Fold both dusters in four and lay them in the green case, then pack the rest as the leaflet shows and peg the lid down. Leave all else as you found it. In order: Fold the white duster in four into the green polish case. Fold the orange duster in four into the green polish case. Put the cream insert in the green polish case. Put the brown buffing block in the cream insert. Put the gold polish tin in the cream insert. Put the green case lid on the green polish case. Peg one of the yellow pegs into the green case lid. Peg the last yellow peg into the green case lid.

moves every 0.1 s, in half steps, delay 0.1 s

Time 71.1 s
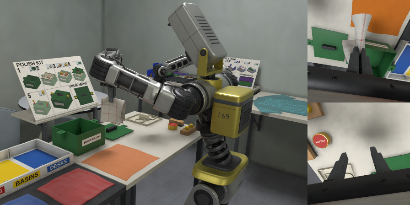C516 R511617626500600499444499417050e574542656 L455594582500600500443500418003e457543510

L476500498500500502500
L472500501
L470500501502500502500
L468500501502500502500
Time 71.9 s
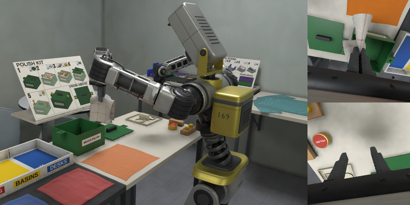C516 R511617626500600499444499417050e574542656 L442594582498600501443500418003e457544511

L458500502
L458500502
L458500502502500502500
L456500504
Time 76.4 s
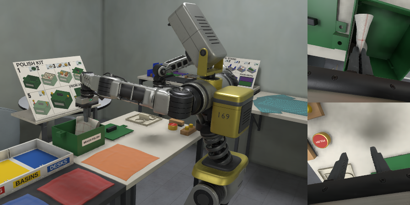C516 R511617626500600499444499417050e574542656 L422624594496600503444500417003e460564530

L486512479
L486512477
L488514477
L488514479
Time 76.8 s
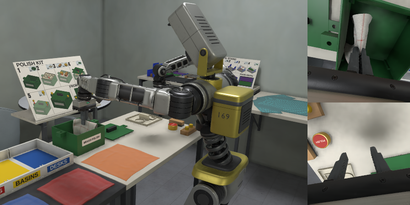C516 R511617626500600499444499417050e574542656 L419627590496600503444500417003e458565527

L488514479
L486516481
L486520481
L488522483
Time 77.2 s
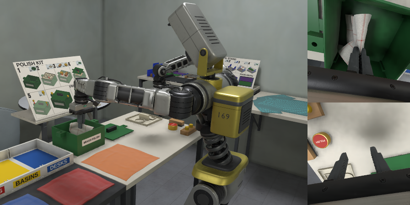C516 R511617626500600499444499417050e574542656 L416631586496600503444500417003e456567523

L490522483
L490520485
L491520487
L491522487
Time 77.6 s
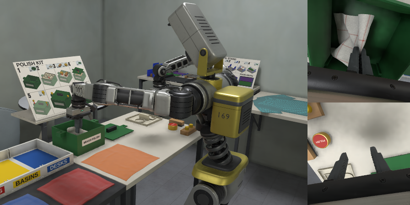C516 R511617626500600499444499417050e574542656 L414635582496600503444500417003e456569521

L491522487
L493522489
L493524491
L495524490
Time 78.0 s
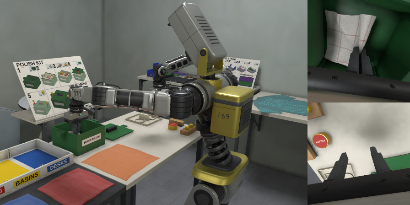C516 R511617626500600499444499417050e574542656 L412639580496600503444500417003e455571520

L495520490
L493514491
L493510489
L493508489
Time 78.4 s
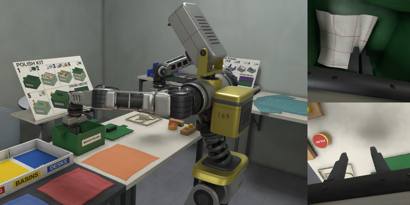C516 R511617626500600499444499417050e574542656 L411644578496600503444500417003e455574520

L493504487
L493502489
L493500491e498492498
L495500494
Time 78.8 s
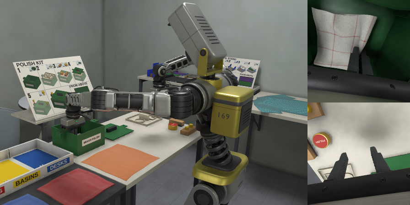C516 R511617626500600499444499417050e574542656 L409645575496600503444501417003e455574518

hold
hold
hold
L495502494500500502515
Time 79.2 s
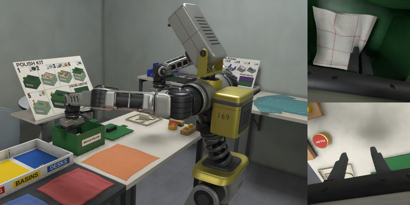C516 R511617626500600499444499417050e574542656 L409645575496600503444500417003e455573518

L493504491500502502520
L493498491
L498490496
L500480498
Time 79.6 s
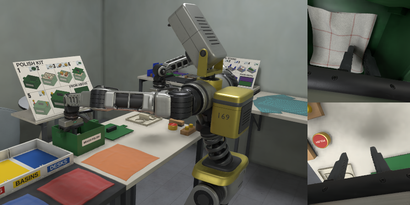C516 R511617626500600499444499417050e574542656 L408645573495600503444500417023e454573517

L500476500
L498474498
L500474500498500500505
L500474500
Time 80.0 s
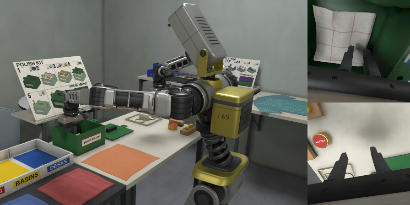C516 R511617626500600499444499417050e574543656 L407640573495600503444500417023e454571516

L502474500500500500500
L502470498
L500468500
L502466502
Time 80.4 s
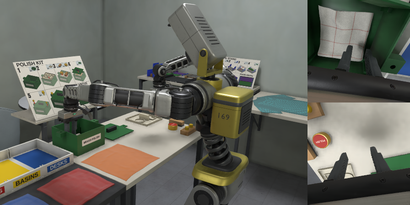C516 R511617626500600499444499417050e574542656 L408633573495600503444500417028e454567515

L504466502500500500506
L506464499
L510466497500500500503
L512466497
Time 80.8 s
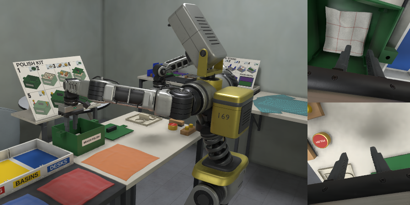C516 R511617626500600499444499417050e574543656 L408627573495600503444500417034e454564513

L514470497500500498503
L512474495500498498500
L511480493498496498500
L513484493498494498500
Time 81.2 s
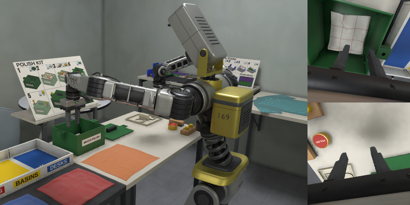C516 R511617626500600499444499417050e574542656 L411621572495600503444500417040e453560510

L517486492498490498500
L519490488500488498500
L521492486500490496503
L521494486500492496500
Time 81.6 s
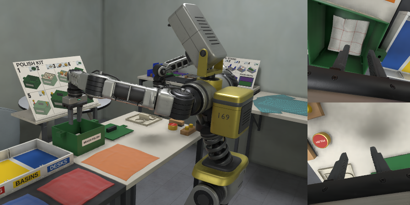C516 R511617626500600499444499417050e574542656 L414618570496600502450500414040e453558507

L521494486498490496500
L521496486498490498500
L519498488498492498500
L517498490500494498500
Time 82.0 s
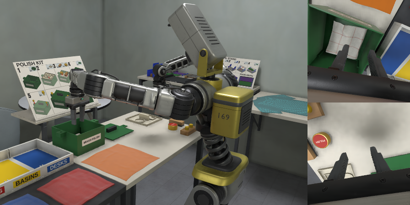C516 R511617626500600499444499417050e574543656 L419616567498600500456500410043e453557503

L515498490500496498500
L509500493
L504500498
hold
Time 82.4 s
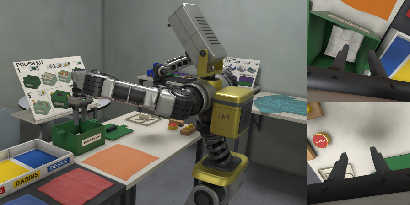C516 R511617626500600499444499417050e574543656 L422616565499600500459500409043e453556500

hold
R495500490500506500500 L503500494500494500504
R490502481500512500500 L509500487500488500500
R487502475500518500500 L510500479500486500500
R485500473500522500503 L512500477500484498497
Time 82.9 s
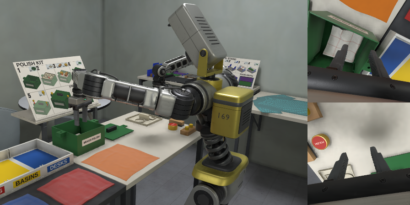C516 R510617625500600499440499420050e572542656 L423616564499600500463500407047e453556498

R483500470500524500500 L515498474500482498500
R480502466500526500500 L517498472500480500500
R480504462500528500496e460484480 L517500470500478500500
R480504458500530500495 L519502470500476500500
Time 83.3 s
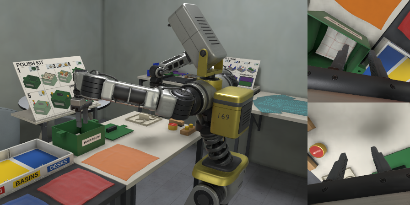C516 R505617617500600499425499434053e563540652 L426616557499600500477500403044e453555490

R477506456500532500500 L521502468500474500500
R477510456500532500500 L525504465500474498500
R477510456500534500500 L525502465500474498504
R479512454500536500500 L525502465500472500500
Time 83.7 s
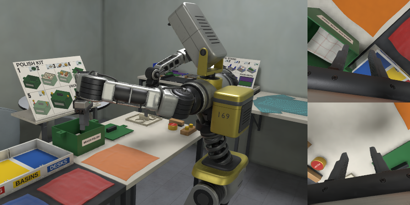C516 R501619609500600500413500450048e556538648 L430616551500600500494500400044e454555483

R479512454500538500500 L527502465500470500500
R479510454500538500500 L529502467500470498500
R479512452500538500500e460492462 L529504467500468498500
R479514450500538500500 L529508467500464500500
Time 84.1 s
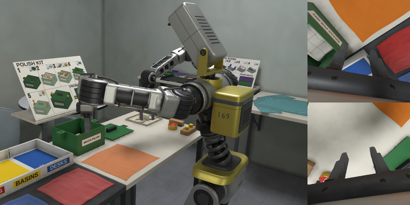C516 R496621599500600500403500476048e547537642 L436617544500600500515500401048e456555475

R481516448500538500500 L531514467500462500500e514500464
R480518446498538502500 L533518469500462500503
R483520449500536502500 L533522469500464500500
R485520451500536500500 L531526469500464498496
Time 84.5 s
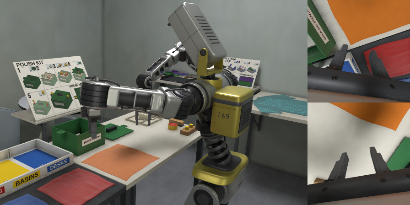C516 R492624588500600500400500504048e538537633 L442619537500600500541500409051e459556467

R487522453500536500500 L531530473500464498500
R490524459500534500500 L532532475500466500500
R492526463500532500500 L530532477498468500500
R491526467498530500500 L526532479500470500500
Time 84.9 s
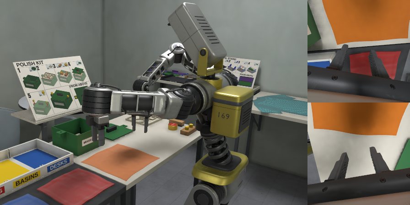C516 R489629579500600500405500530048e531538625 L449625530500600500564500423047e462559460

R491526473498528502500 L523532486500474500500
R492526479500524502500e483506470 L519534486500476500500
R494528482500516500500 L517538488500482498500
R495530486500512500500 L513542489500488498500
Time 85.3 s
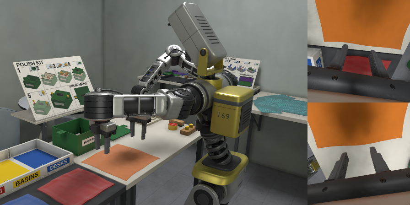C516 R487635572500600500413500549048e526540618 L454632527500600500578500437047e463562457

R495530490500510500500 L509540493500492500500
R495526492500508500500 L505534493500492500500
R497516494 L502520496
L500506498
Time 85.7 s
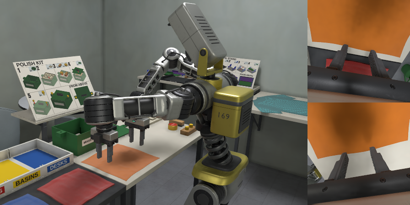C516 R486641570500600500417500556048e523544615 L456641525501600500583499444047e463565456

hold
hold
R500506502 L500508500
R500516502 L500518500
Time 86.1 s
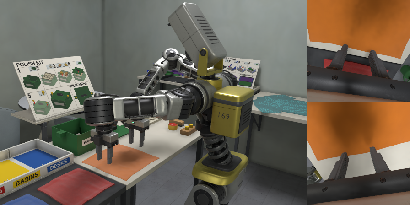C516 R486642570500600500417500556048e523544615 L456642525501600500583500444047e463565456

R500526500e494522503 L500526502500500502500e493500511
R500530500e493532509 L500528502
R500526500 L500526502
R498520500 L502522500
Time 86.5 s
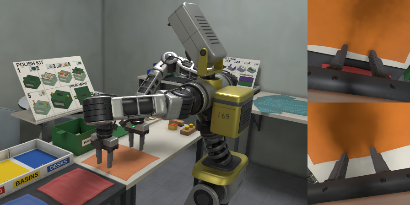C516 R486647570500600500417500556048e522549616 L456647525500600500583500444047e462565458

R500512500
L500504500
hold
hold
hold
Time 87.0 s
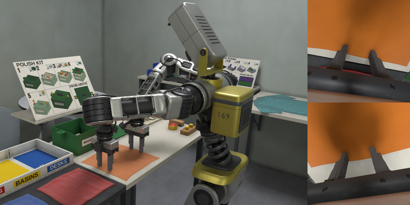C516 R486649570500600500417500556048e521551615 L456649525500600500583500444047e462566459

R500502500 L500502500
R500506500 L500504500
R500508500 L500506500
R500506500 L500506500
R500506500 L500506498
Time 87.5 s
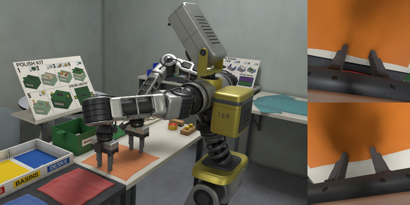C516 R486650570500600500417500556048e521552615 L456650525500600500583500444047e462566459

R500506500500500500493 L500508498500500500494
hold
hold
L500506500
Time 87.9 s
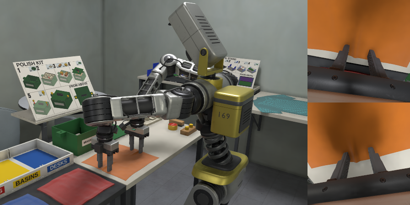C516 R486650570500600500417500556042e521552615 L456650525500600500583500444042e462566459

R500506500500500500495 L500506500500500500496
hold
R500506500500500500495 L500506498500500500494
hold
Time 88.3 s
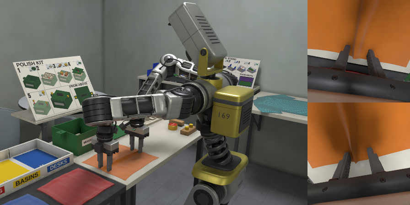C516 R486650570500600500417500556032e521552615 L456650525500600500583500444032e461566459

R500506500500500500495 L500504498500500500496
hold
R500504500500500500495 L498506500500500500494
hold
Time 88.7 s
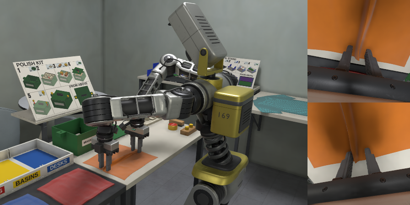C516 R486650570500600500417500556023e521552615 L456650525499600500583500444022e462566459

R498506500500500500495 L500506498500500500496
hold
R500506500500500500495 L500506498500500500495
hold
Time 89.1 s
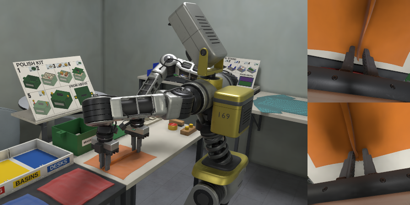C516 R486650570500600500417500556013e521552615 L456650525499600500583501444014e462566459

R500506500500500500496 L500506498500500500496
hold
R500504500500500500497 L500506500500500498497
hold
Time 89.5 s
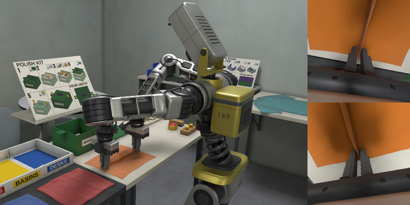C516 R486650570500600500417500556004e521552615 L456650525499600500583501444004e462566459

R500506502 L500506498500500500495
hold
hold
hold
hold
L500508498
hold
L500506498
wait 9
L500508498
hold
L500506498
hold
hold
hold
hold
hold
hold
L500508498
hold
L500506498
hold
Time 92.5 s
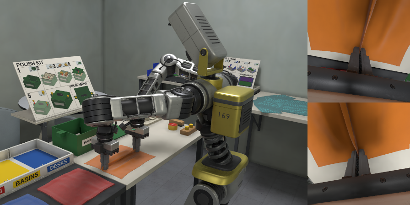C516 R486650570500600500417500556004e521552615 L456650525499600500583501444003e462566459

hold
hold
hold
hold
hold
L500508498
hold
L500506498
hold
hold
hold
hold
hold
L500508498
hold
L500506498
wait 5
L500508498
hold
L500506498
hold
hold
hold
hold
R498500500 L498500500
R498494502 L498494500
R498486502 L498486500
R498480504 L498480500
R496476504 L496476500500502498500
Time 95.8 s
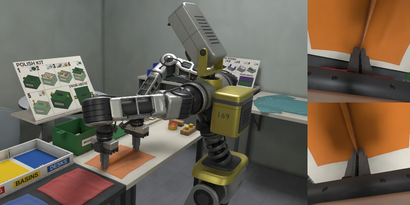C516 R486649570500600500417500556004e521551616 L456649525500600500583500444003e462566459

R496474504500500498500 L496474502
R494472505 L494472503
R493472507 L492470505
R491470507 L491470507
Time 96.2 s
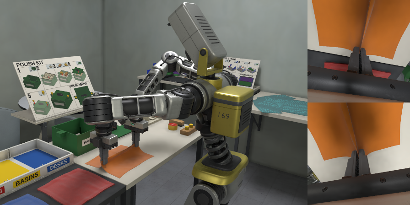C516 R485643571500600500417500556004e523548617 L455643525500600500583500443003e462565458

R489468507 L489470507498500500500
R487468509 L487468509
R487468509 L485466510
R485468510 L485468510
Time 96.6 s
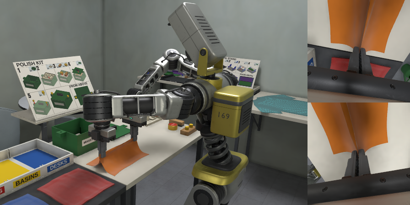C516 R482637573500600500417500556004e524545619 L453637527500600500583499444003e462563458

R485468510 L485470510
R483472510 L485472510
R483474512 L483472510
R483476512 L479474512
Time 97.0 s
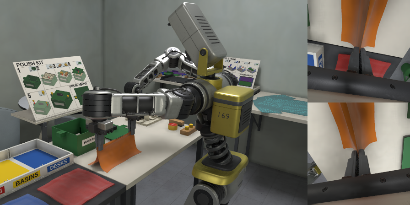C516 R479630575500600500417500556004e526543620 L450630529501600499583499444003e461561460

R481476512 L481478514
R481480512 L481480512
R481482512 L481480512
R483484512 L483482512
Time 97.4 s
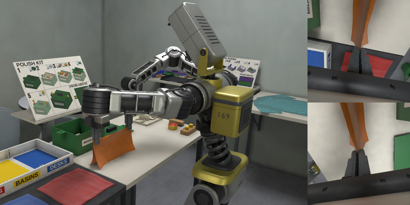C516 R475625577500600500417500556004e526542620 L446625532501600499583499444003e460559463

R485486512 L485486510
R487488509 L487490507e497488510
R489492507 L489492507
R492496505
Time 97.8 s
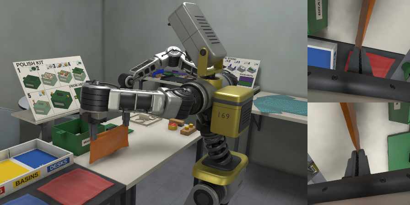C516 R472622580500600500417500556004e526542620 L442622534501600499583499444003e459557465

L498498502
hold
hold
hold
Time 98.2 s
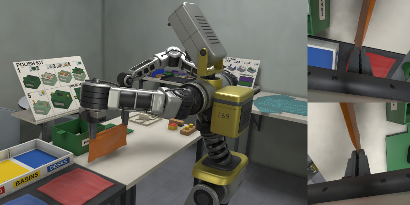C516 R471621580500600500417500556004e526543620 L442621535500600499583499444003e459557466

hold
hold
hold
hold
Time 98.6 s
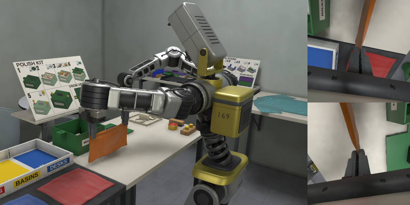C516 R471621580500600500417500556004e526543620 L442621535500600499583499444003e459557466

hold
hold
hold
hold
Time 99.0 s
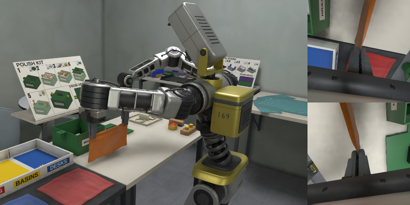C516 R471621580500600500417500556004e526543620 L442621535500600499583499444003e459557466

hold
R494502503 L494502503
R488504505 L487504507
R485506508 L485504510
R485506510 L485504510500498502500
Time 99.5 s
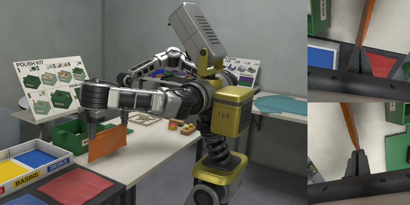C516 R470622581500600500417500556004e526543620 L440621536500600499583499444003e459557467

R487506507 L489506509
R490508505500502502500 L491508507
R498510500 L496510500502500502500
R506510495502500504500 L504512496504500504500
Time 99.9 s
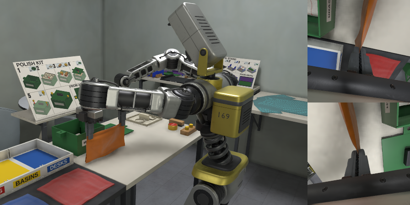C516 R467623582500600500417500556004e525545619 L438623537500600499583500444003e458557469

R511510491503500506500 L511514491504500504500
R517512488503500506500 L517514490502500504500
R519514488503500506500 L519514488503500506500
R519514488505500506500 L519516488503500506500
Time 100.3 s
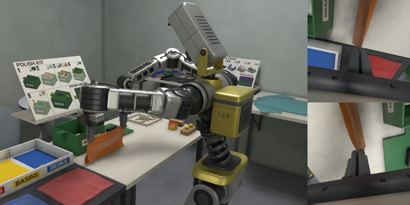C516 R469626581497600502417496556004e525544620 L440625536497600502583503444003e459558466

R519514488505500506500e501484490 L519516486505500506500
R519514486505500506500 L519516486505500506500
R517514488505500506500 L519516488505500506500
R517516488503500506500 L519516488505500508500
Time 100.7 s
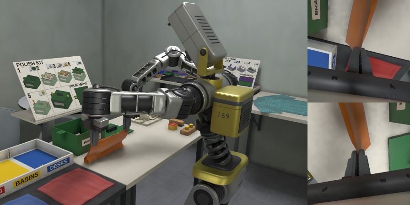C516 R473629578493600505418491556004e526541618 L444629533493600505583509444003e461560461

R519518488503500506500 L517516488505500508500
R521518488505500508500 L517516488505500508500
R519518490505500508500 L519518488505500506500
R517520490505500508500 L519518488505500506500
